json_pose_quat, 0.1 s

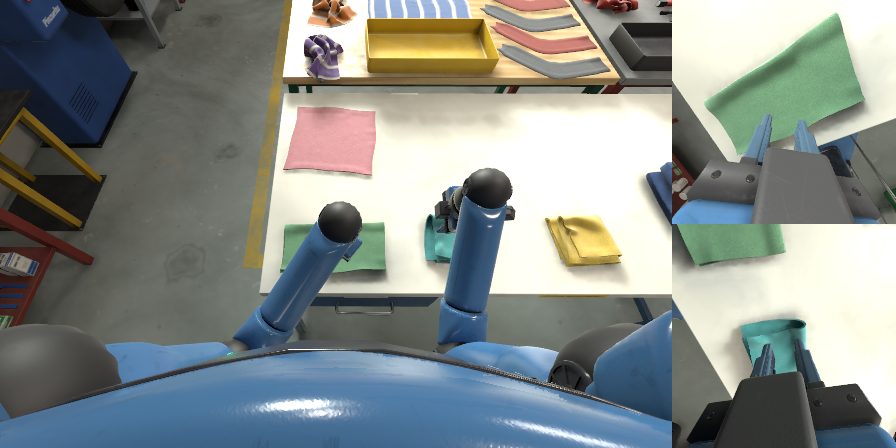R 455 -264 913, 24 1 -97, 97 -1 24, 30. L 400 -3 884, 22 2 -97, -61 -77 -16, 34. Base. Head 0 62. Camera 95 0 1574, 47 0 -88, 0 -100 0
{"right": {"position": [0.455, -0.264, 0.913], "rotation": [0.083, 0.704, 0.700, 0.087], "gripper": 0.030}, "left": {"position": [0.400, -0.003, 0.884], "rotation": [0.049, -0.936, 0.334, -0.101], "gripper": 0.034}, "base": [0.000, 0.000, 0.000], "head": [0.000, 1.078]}

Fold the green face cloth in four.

{"right": {"position": [0.474, -0.288, 0.914], "rotation": [0.086, 0.706, 0.698, 0.084], "gripper": 0.033}, "left": {"position": [0.407, -0.028, 0.883], "rotation": [0.049, -0.959, 0.263, -0.090]}}
